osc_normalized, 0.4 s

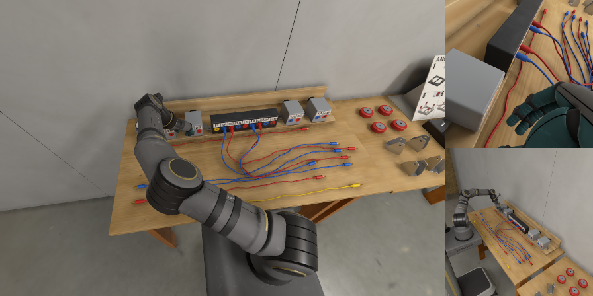R 531 231 952, 34 18 -92, -17 -95 -25, 22, tips 13 22 105, 20 57 106, 5 57 105. Base. Head -9 55. Camera 11 149 1552, 57 -9 -82, -15 -99 0

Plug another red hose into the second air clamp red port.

[0.030, 0.562, -0.213, 0.140, -0.091, 0.174, 0.44, 0.000, 0.000, 0.000, 0.000, 0.000, 0.000, 0.000, 0.000, 0.000, 0.000, 0.000, 0.000, 0.000, 0.000]
